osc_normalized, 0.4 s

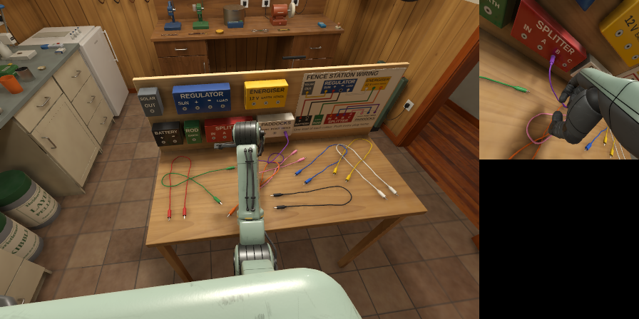R 151 629 111, 11 -8 -99, 26 96 -5, 11, tips 23 35 129, 23 79 131, 7 52 90, -13 49 80. Base. Head 83 48. Camera 39 79 742, 8 66 -74, 99 -12 0

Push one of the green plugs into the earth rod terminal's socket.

[-0.235, 0.036, -0.100, 0.014, -0.270, 0.279, 0.81, 0.000, 0.000, 0.000, 0.000, 0.000, 0.000, 0.000, 0.000, 0.000, 0.000, 0.000, 0.000, 0.000, 0.000, 0.000, 0.000, 0.000]
